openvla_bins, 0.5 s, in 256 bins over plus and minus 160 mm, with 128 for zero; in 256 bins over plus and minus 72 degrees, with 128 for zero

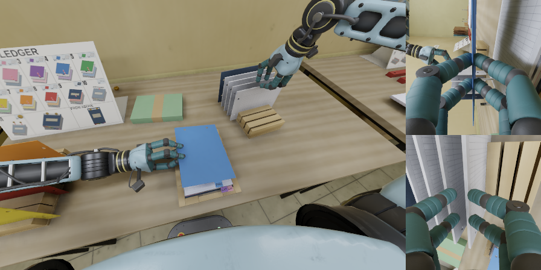R 225 -180 477, -11 32 94, 31 91 -27, 12, tips 18 -27 132, 19 1 127, -19 1 127, -19 -27 131. L -69 53 406, 97 -13 20, -7 64 77, 0, tips 19 5 130, 19 -6 130, -19 -5 130, -19 6 130. Base. Camera 449, 0 -59 -80

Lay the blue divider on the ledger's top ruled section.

128 128 128 128 128 128 29 128 128 128 128 128 128 128 128 128 128 128 128 129 131 133 128 129 128 0 128 130 129 128 128 128 128 129 127 128 128 128 128 128 128
